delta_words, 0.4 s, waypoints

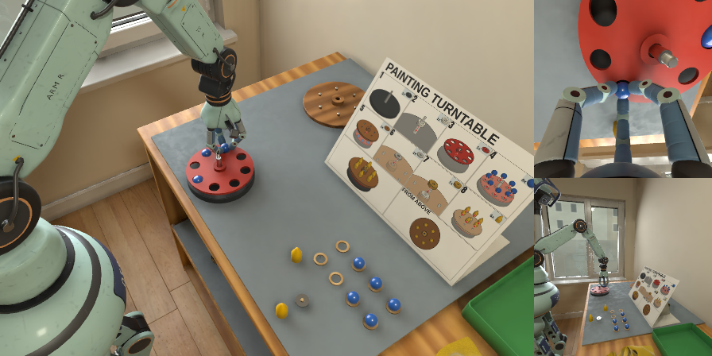R -116 787 784, 0 100 0, -100 0 9, 18, tips 0 -17 146, 15 8 146, -14 8 146. Base. Camera 844, -1 76 65, 100 1 0

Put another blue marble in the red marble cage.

R right 2 up 1 near 1 ccw 1 open 2t500498500i501501500m498501500 B500500500
